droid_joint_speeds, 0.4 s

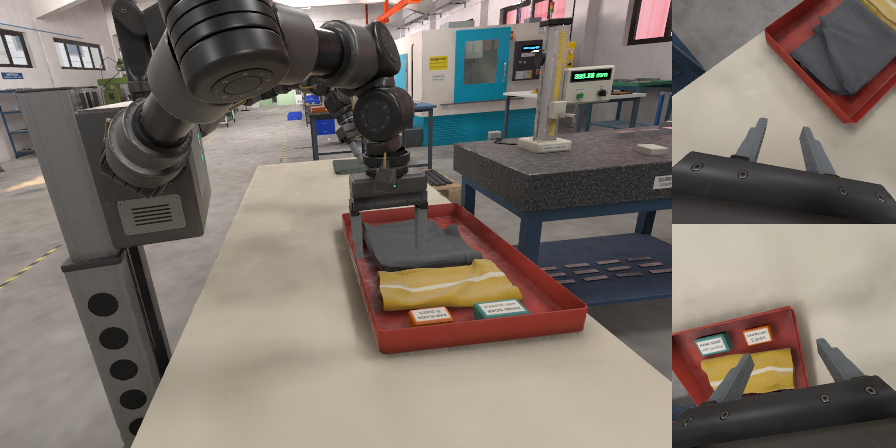R joints 138 57 -132 114 -80 21 59, 441 -436 179, 1 0 -100, -99 15 -1, 87. L joints 113 44 -110 94 -54 17 -96, 627 249 184, 30 -41 -86, -88 -47 -8, 46. Torso joints 646. Base. Camera 234 -990 444, 20 91 -35, 97 -24 -7

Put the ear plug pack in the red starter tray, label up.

[0.23, 0.06, -0.08, 0.20, -0.04, 0.08, 0.10, 0.20, 0.07, 0.10, 0.01, 0.12, -0.05, 0.01, 0.02, 0.58, 0.001, 0.000, 0.000, 0.000]
